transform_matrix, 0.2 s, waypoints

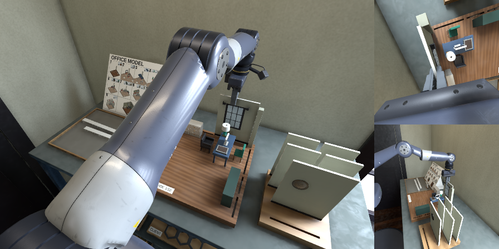R 729 -88 234, -1 0 -100, -100 3 1, 5. Base. Camera 62 -156 660, 71 28 -65, 37 -93 1
matrix: -0.034 -0.999 -0.008 0.729 -0.999 0.034 0.000 -0.088 0.000 0.008 -1.000 0.234; gripper: 0.005
base: 0.000 0.000 0.000

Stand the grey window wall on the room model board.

matrix: -0.037 -0.999 -0.003 0.729 -0.999 0.037 -0.006 -0.088 0.006 0.003 -1.000 0.239; gripper: 0.000
